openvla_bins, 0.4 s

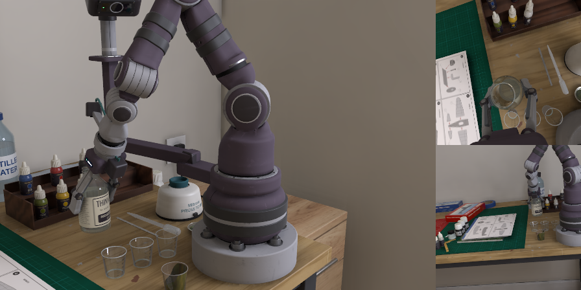R -200 87 759, -36 75 56, 68 -20 71, 48. Camera 379, 1 -97 -26

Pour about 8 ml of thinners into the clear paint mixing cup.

175 125 97 123 154 84 99
